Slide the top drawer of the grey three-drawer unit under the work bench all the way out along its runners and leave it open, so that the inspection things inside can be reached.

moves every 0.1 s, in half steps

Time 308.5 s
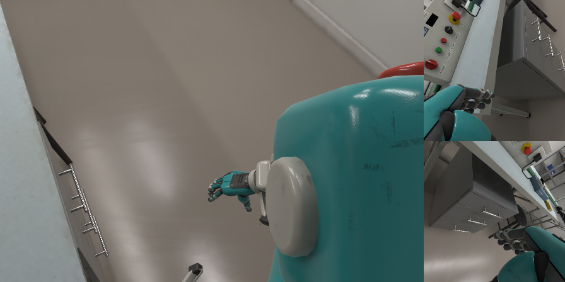C552 R521653329500600500405500530063t510492581i514569582m503570583r492570580l481569568e589605317 L483655281500600500595500470063t510508581i514431582m503430583r492430580l481431568e510637226

R500498498t500501500i500499500m500499500r500499500l500499500 L500500498
R498498500t500512501i500488501m500488500r500488500l500491504 L500498500500504500500
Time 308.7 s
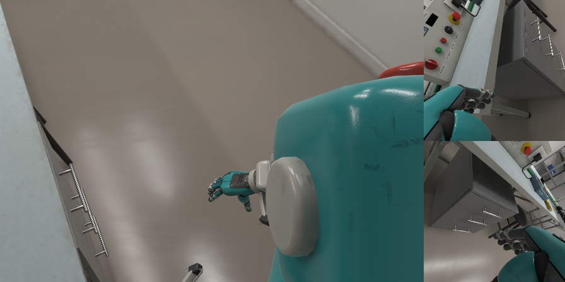C552 R520653329500600500405500530063t510493581i514569582m503570583r492570580l481568568e589605317 L483655281500600500595500470063t510508581i514431582m503430583r492430580l481431568e510637226

R494498501t500514501i500487501e494512501 L500498500500510500500
R490500503t500512500i500488500m500488500r500489500l500492503e492518499 L500500502500516500500
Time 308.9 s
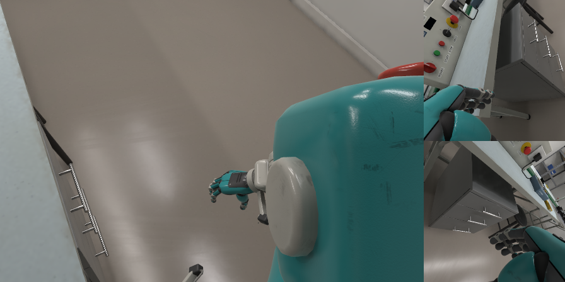C552 R519653330500600500405500530045t510504582i514558583m503559583r492559580l481561571e588606317 L483655281500600500594500466063t510508581i514431582m503430583r492430580l481431568e510637225

R490500503t500505500i500499500m500499500e490518499 L498500504502520500500
R487498505t501521497i500490499m500494499r500496500l500496501e487516505 L497498506500526500500
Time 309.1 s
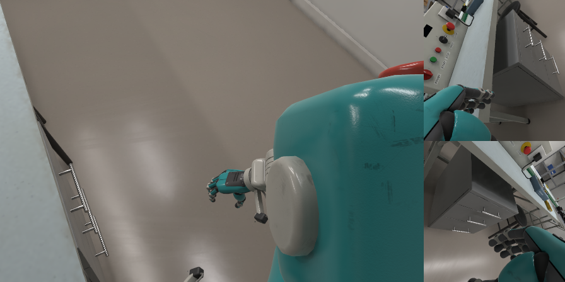C552 R518653330500600500405500530039t510507582i514556583m503557583r492556581l481558572e587608317 L482655282500600500591500458063t510508581i514431582m503430583r492430580l481431568e508637224

R483498506t500511499i500496500m500497500 L497498506500530500500
R481498506t502522494i500487498m500491499 L497500506500534500500
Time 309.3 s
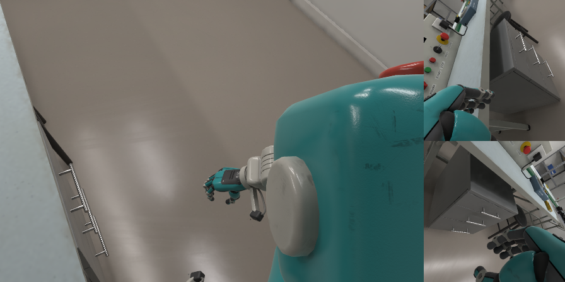C552 R516653331500600500405500530023t510519581i514550583m503554583r492554580l481556572e586610318 L482655283500600500585500448063t510508581i514431582m503430583r492430580l481431568e507637223

R481498506t500489501i500504500m500500501 L495500508502534500500
R481498508i500505500m500501500 L495498508502536500500
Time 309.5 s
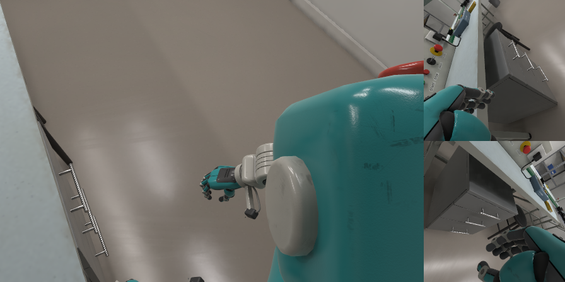C552 R514653332500600500405500530022t511519581i514549583m503552583r492554580l481556572e584611320 L481655284500600500578500437063t510508581i514431582m503430583r492430580l481431568e504636222

R481498508 L495498508500536500500
R481500508m500501500 L497500506500534500500
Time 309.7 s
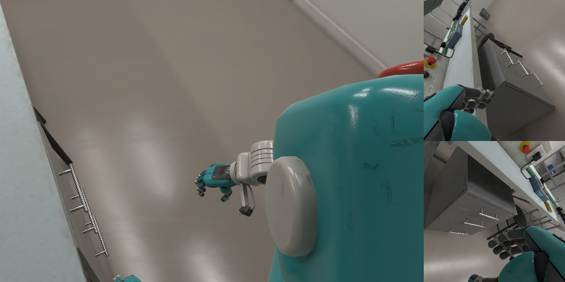C552 R512653333500600500405500530035t510509582i514553583m503553583r492554580l481556572e582612321 L481655285500600500569500427063t510508581i514431582m503430583r492430580l481431568e502635221

R481500506 L497498508500534500500
R483498506 L495498506500530500500
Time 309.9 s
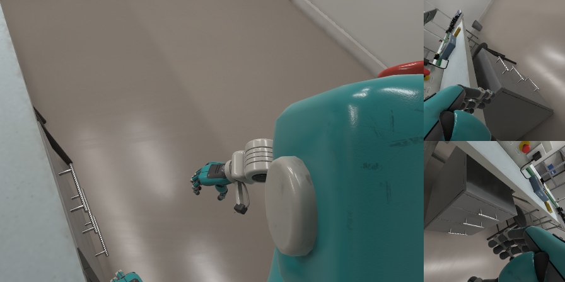C552 R510653334500600500405500530036t510508582i514553583m503554583r492554580l481556572e580613323 L480655286500600500561500421063t510508581i514431582m503430583r492430580l481431568e499634220

R487498505 L497500506500528500500
R490498503 L498500504500522500500
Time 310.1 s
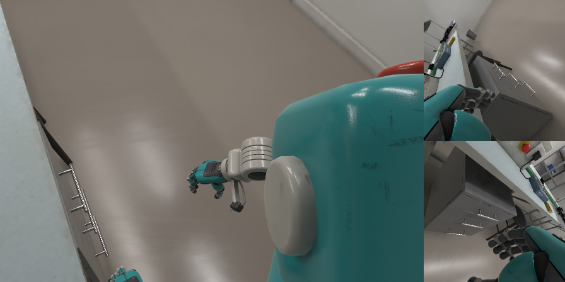C552 R508653335500600500405500530036t510508582i514553583m503554583r492554580l481556572e579614324 L480655287500600500551500414063t510508581i514431582m503430583r492430580l481431568e497633220

R490498503 L498498502500518500500
L500498500502512500500
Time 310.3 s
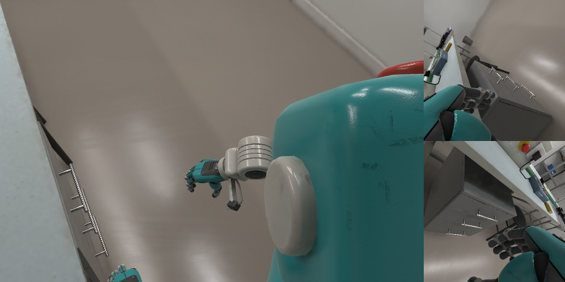C552 R507653335500600500405500530036t510508582i514553583m503554583r492554580l481556572e578614325 L480655287500600500546500411063t510508581i514431582m503430583r492430580l481431568e496632220

R498500500
hold
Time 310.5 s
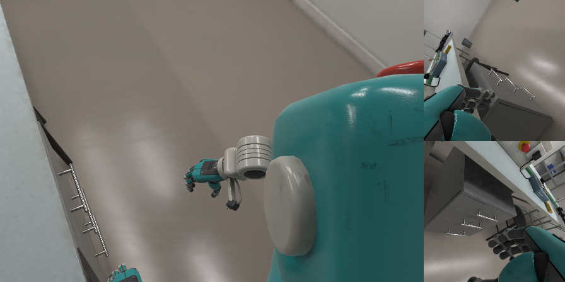C552 R507653336500600500405500530036t510508582i514553583m503554583r492554580l481556572e577614326 L480655287500600500545500411063t510508581i514431582m503430583r492430580l481431568e495632219

hold
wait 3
R502496496
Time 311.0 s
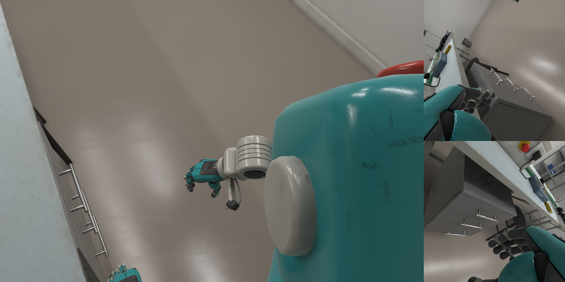C552 R507653335500600500405500530036t510508582i514553583m503554583r492554580l481556572e577614326 L480655287500600500545500411063t510508581i514431582m503430583r492430580l481431568e495632219

L502498496
R502498496
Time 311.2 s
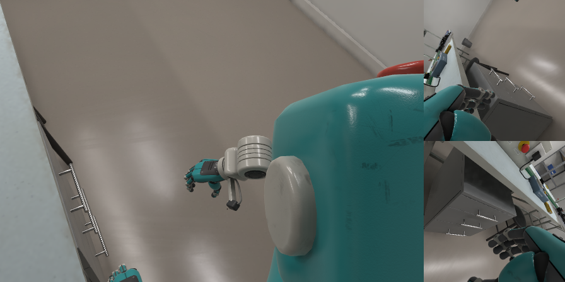C552 R507653335500600500405500530036t510508582i514553583m503554583r492554580l481556572e577614325 L480655287500600500545500411063t510508581i514431582m503430583r492430580l481431568e496632219

hold
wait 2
R500504498 L502504498
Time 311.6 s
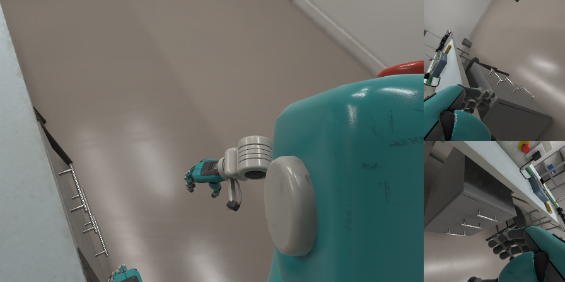C552 R507653335500600500405500530036t510508582i514553583m503554583r492554580l481556572e577614325 L480655287500600500545500411063t510508581i514431582m503430583r492430580l481431568e496632219

R500512498e498514500 L502512498e498514504
R502520498e498524500 L500520498e498526504
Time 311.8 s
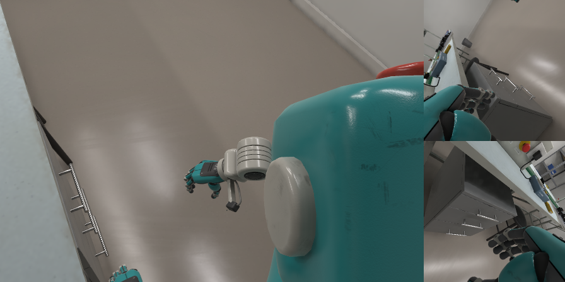C552 R507654335500600500405500530036t510508582i514553583m503554583r492554580l481556572e577616325 L480656287500600500545500411063t510508581i514431582m503430583r492430580l481431568e496633219

R502528498e498532500 L500528498e500536504
R500534498e498538500 L502536498500500500500e502540504
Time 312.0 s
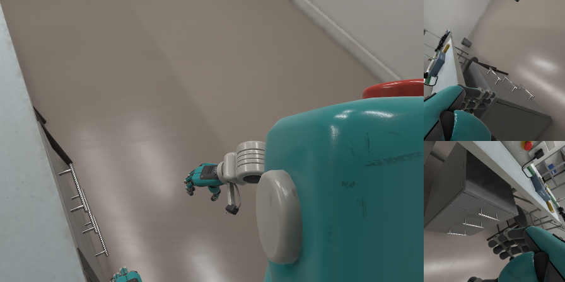C552 R507658335500600500405500530036t510508582i514553583m503554583r492554580l481556572e577619325 L480659287500600500545500411063t510508581i514431582m503430583r492430580l481431568e496637219

R500542498e496542498 L502544498e502546504
R502548498e496546496 L500550498e504548502
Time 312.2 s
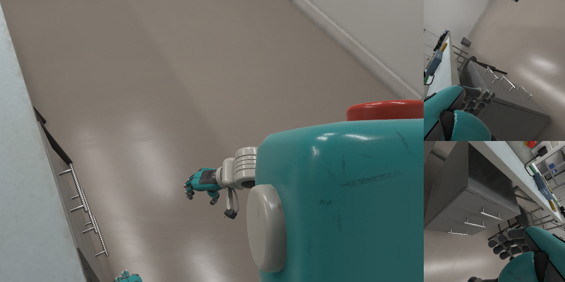C552 R507662335500600500405500530036t510508582i514553583m503554583r492554580l481556572e577623325 L480664287500600500545500411063t510508581i514431582m503430583r492430580l481431568e496642220

R502552498e496546496 L500552498e504548502
R502548498e496544498 L502546498e502546502
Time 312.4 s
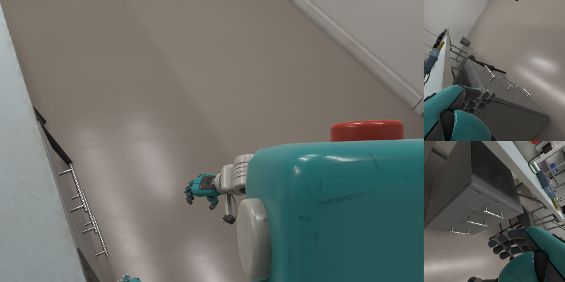C552 R507668335500600500405500530036t510508582i514553583m503554583r492554580l481556572e577628324 L480670287500600500545500411063t510508581i514431582m503430583r492430580l481431568e497647220

R502544498e496542500 L502544498e502546502
R500542498e496542500 L500542498e500546502
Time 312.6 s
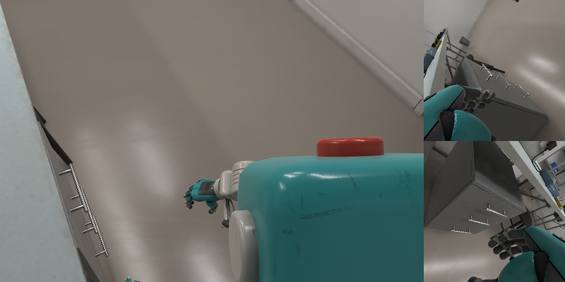C552 R507673335500600500405500530036t510508582i514553583m503554583r492554580l481556572e577633324 L480675287500600500545500411063t510508581i514431582m503430583r492430580l481431568e497652220

R500542498e496542500 L500542498e500546502
R500538498e498540500 L500540498e500544504
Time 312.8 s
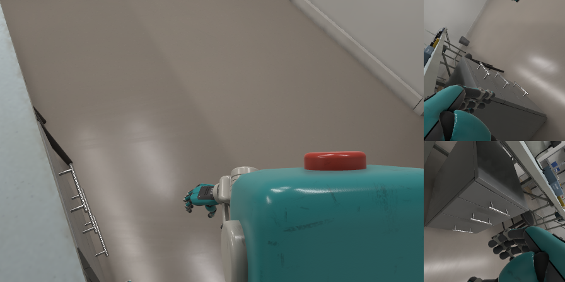C552 R507678335500600500405500530036t510508582i514553583m503554583r492554580l481556572e577637323 L480679287500600500545500411063t510508581i514431582m503430583r492430580l481431568e497657220

R502540498e498540500 L502542498e500544502
R502540498e498540500 L502540498e498544502
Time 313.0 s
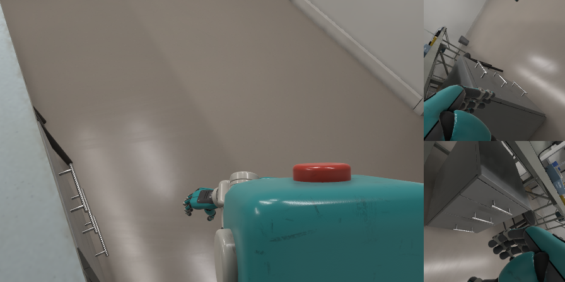C552 R507682335500600500405500530036t510508582i514553583m503554583r492554580l481556572e577641323 L480684287500600500545500411063t510508581i514431582m503430583r492430580l481431568e497662220

R502542498500500498500e496542500 L502542498e500546502
R502540498e496542500 L500540498e500546504
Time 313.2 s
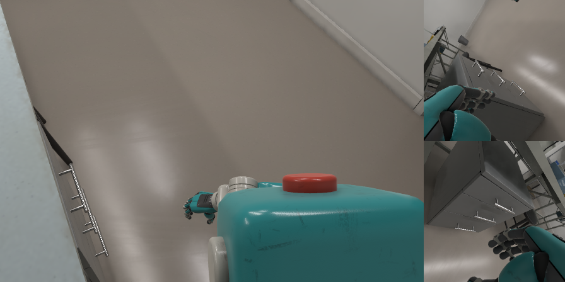C552 R507687335501600500405501530036t510508582i514553583m503554583r492554580l481556572e577646323 L480689287500600500545500411063t510508581i514431582m503430583r492430580l481431568e497666220

R500542498e498542500 L500542498e500546502
R500540498e498540500 L500542498e500546502
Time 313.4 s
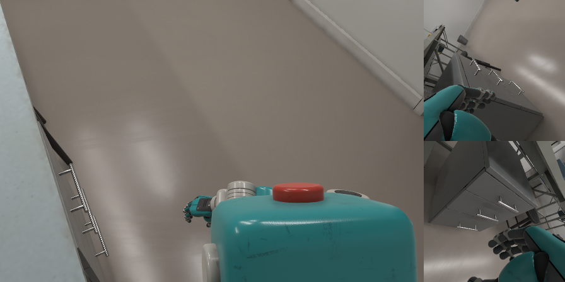C552 R507691335501600500405501530036t510508582i514553583m503554583r492554580l481556572e577650323 L480693287500600500545500411063t510508581i514431582m503430583r492430580l481431568e497671220

R502542498e498540498 L502542498500500498500e500546502
R502542498e498540498 L502540498e500546504
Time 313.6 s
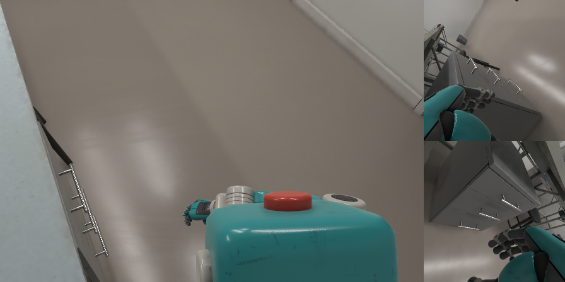C552 R507696335501600500405501530036t510508582i514553583m503554583r492554580l481556572e577654322 L480698287501600500545500411063t510508581i514431582m503430583r492430580l481431568e497676220

R502542498e498540500 L502542498500500500500e500546502
R500542498e498540500 L500544498e500546502
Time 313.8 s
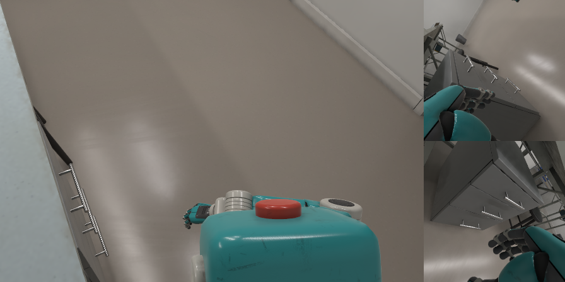C552 R507700335501600500405501530036t510508582i514553583m503554583r492554580l481556572e576658322 L480702287501600500545499411063t510508581i514431582m503430583r492430580l481431568e497681220

R500540498e498540500 L500540498e500546502
R500538498e498538500 L500538498e500546504
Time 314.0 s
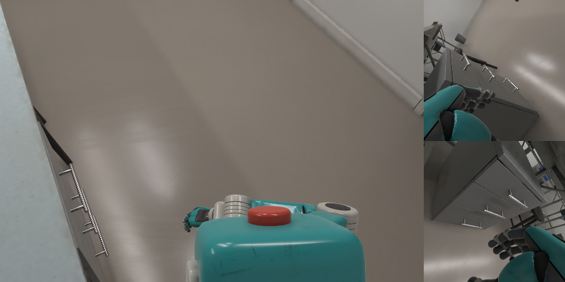C552 R507705335501600500405501530036t510508582i514553583m503554583r492554580l481556572e576662322 L480707287501600500545499411063t510508581i514431582m503430583r492430580l481431568e497686220

R502540498e498538498 L502540498e500546502
R502542498e498540498 L502544498e500546502
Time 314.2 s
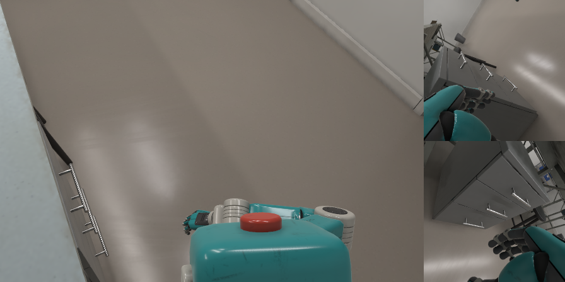C552 R507709335501600500405501530036t510508582i514553583m503554583r492554580l481556572e576666322 L480711287501600500545499411063t510508581i514431582m503430583r492430580l481431568e498691221

R500544498e496540498 L502544500e500546502
R500542500e496540500 L500542500e500544504
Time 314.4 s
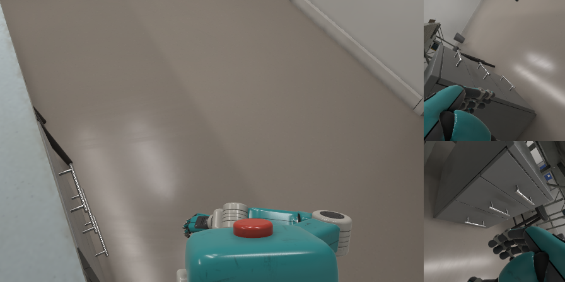C552 R507714335501600500405501530036t510508582i514553583m503554583r492554580l481556572e576671321 L480716287501600500545499411063t510508581i514431582m503430583r492430580l481431568e498696221

R500538500e498538500 L500538498e500544502
R502538498e498536498 L500538498e500544502
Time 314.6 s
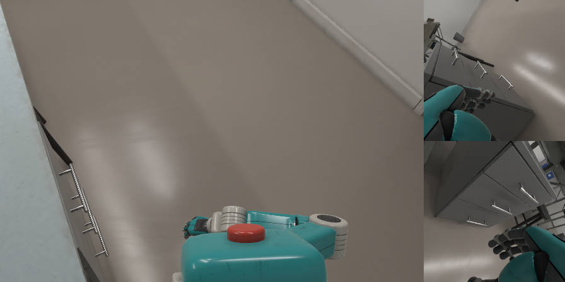C552 R507718335501600500405501530036t510508582i514553583m503554583r492554580l481556572e576675321 L480720287501600500545499411063t510508581i514431582m503430583r492430580l481431568e498701221

R502538498e498536498 L502538498e502544504
R500536498e498536498 L502536498e502544504
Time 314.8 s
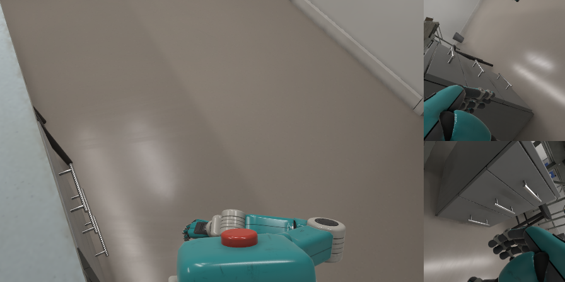C552 R507723335501600500405501530036t510508582i514553583m503554583r492554580l481556572e576678321 L480725287501600500545499411063t510508581i514431582m503430583r492430580l481431568e498705221

R500532498500500502500e498534500 L500532498e499544506
R502524498e500528500 L500524500e499540506
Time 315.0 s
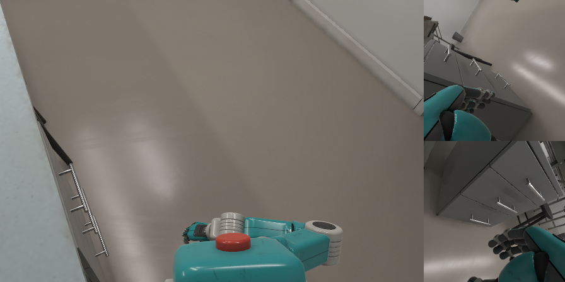C552 R507726335501600499405501530036t510508582i514553583m503554583r492554580l481556572e576682320 L480728287501600500545499411063t510508581i514431582m503430583r492430580l481431568e498710222

R502516500e498520500 L500516500e501528506
Re498512502 L500508498502500502500e502512502
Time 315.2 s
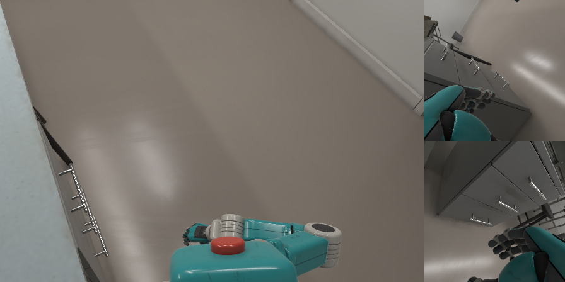C552 R507728335500600499405500530036t510508582i514553583m503554583r492554580l481556572e576684320 L480730287501600500545499411063t510508581i514431582m503430583r492430580l481431568e498714222

R500502498 L500502498e502502500
hold
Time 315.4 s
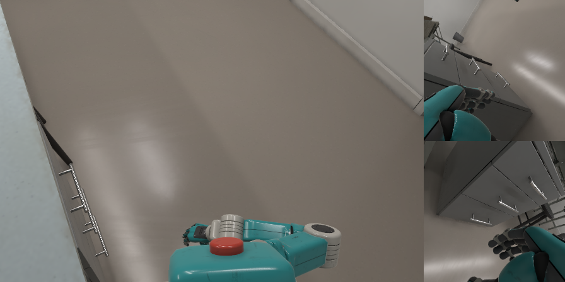C552 R507728335500600500405500530036t510508582i514553583m503554583r492554580l481556572e576684320 L480730287500600500545500411063t510508581i514431582m503430583r492430580l481431568e499714222

hold
hold
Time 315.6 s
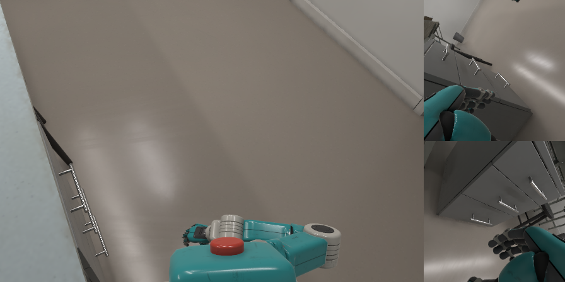C552 R507728335500600500405500530036t510508582i514553583m503554583r492554580l481556572e576684320 L480730287500600500545500411063t510508581i514431582m503430583r492430580l481431568e499714222

R498498502490506499500
R493496505480514500500
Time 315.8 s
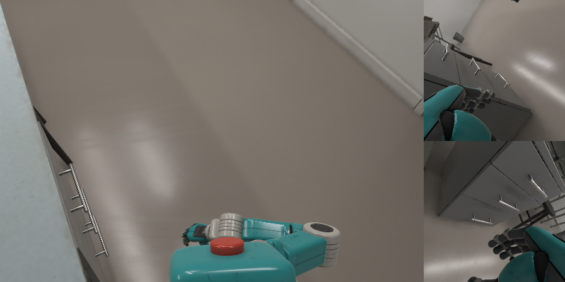C552 R507728335500600495406502533036t510508582i514553583m503554583r492554580l481556572e575684321 L480730287500600500545500411063t510508581i514431582m503430583r492430580l481431568e499714222

R487494511472520499500
R481494514468524497500
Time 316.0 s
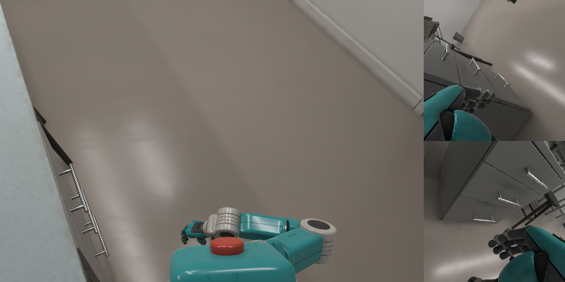C552 R505728336500599484409507540036t510508582i514553583m503554583r492554580l481556572e574685323 L480730287500600500545500411063t510508581i514431582m503430583r492430580l481431568e499714222

R474490518464530495500
R468488521462534494500
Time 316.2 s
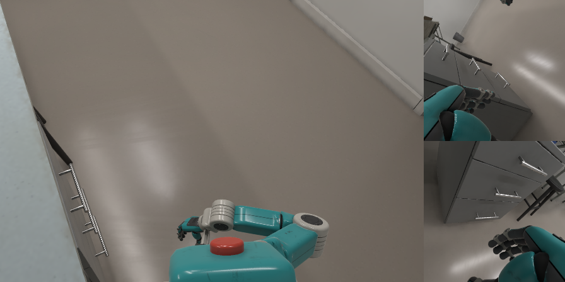C552 R502727338499595470414515549036t510508582i514553583m503554583r492554580l481556572e571687327 L480730287500600500545500411063t510508581i514431582m503430583r492430580l481431568e499714222

R463488525461538492500
R459488526461542490500
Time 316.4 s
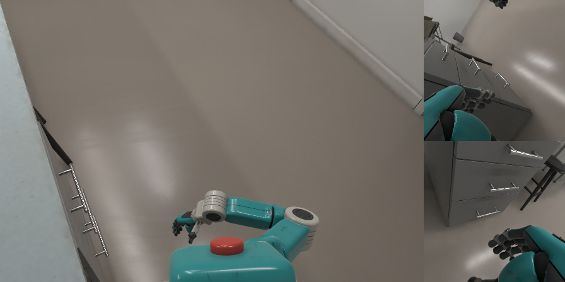C552 R497725341497590457422525558036t510508582i514553583m503554583r492554580l481556572e566688331 L480730287500600500545500411063t510508581i514431582m503430583r492430580l481431568e499714222

R455486526463548490500
R451484527465552489500
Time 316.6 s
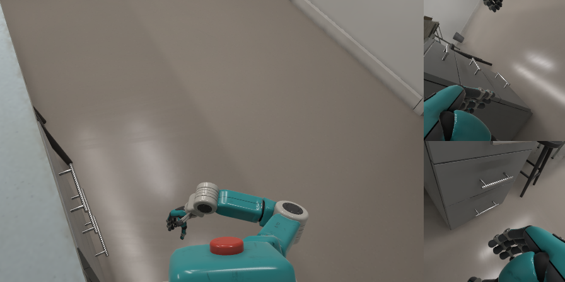C552 R492724343491584446435537567036t510508582i514553583m503554583r492554580l481556572e561689335 L480730287500600500545500411063t510508581i514431582m503430583r492430580l481431568e499714222

R449484529467556487500
R447484529471558487500
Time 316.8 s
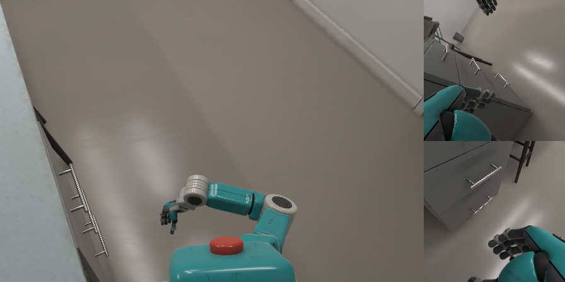C552 R486722347483577438452548573036t510508582i514553583m503554583r492554580l481556572e555690340 L480730287500600500545500411063t510508581i514431582m503430583r492430580l481431568e499714222

R445484527475560488500
R445484527477564488500
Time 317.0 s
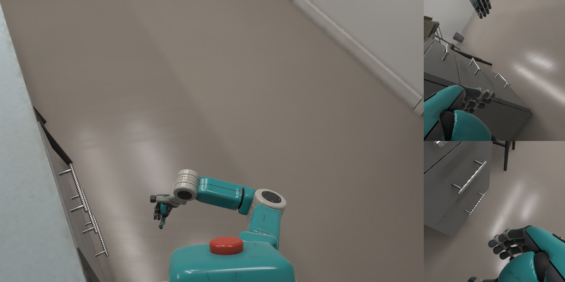C552 R480721350473572437471557577036t510508582i514553583m503554583r492554580l481556572e549689343 L480730287500600500545500411063t510508581i514431582m503430583r492430580l481431568e499714222

R445484527481566488500
R443484525485568490500
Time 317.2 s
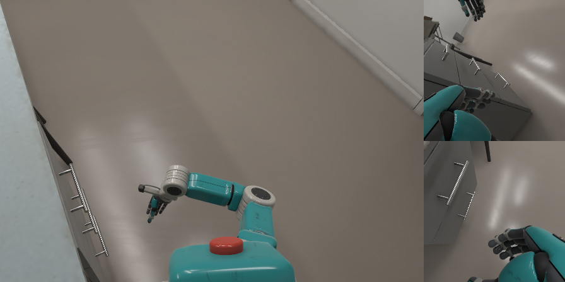C552 R474719353461570440493563577036t510508582i514553583m503554583r492554580l481556572e542689345 L480730287500600500545500411063t510508581i514431582m503430583r492430580l481431568e499714222

R444486523488570495500
R446486521492570497500
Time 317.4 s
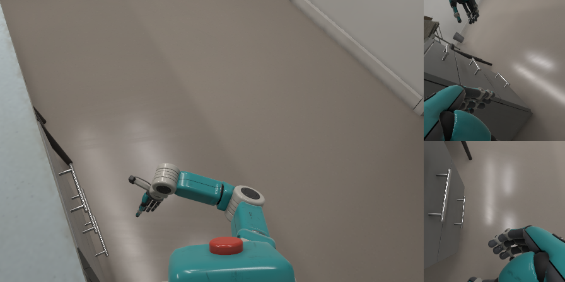C552 R467718356448568449514566574036t510508582i514554583m503554583r492554580l481556572e536690346 L480730287500600500545500411063t510508581i514431582m503430583r492430580l481431568e499714222

R448488519494568499500
R450488517498568504500
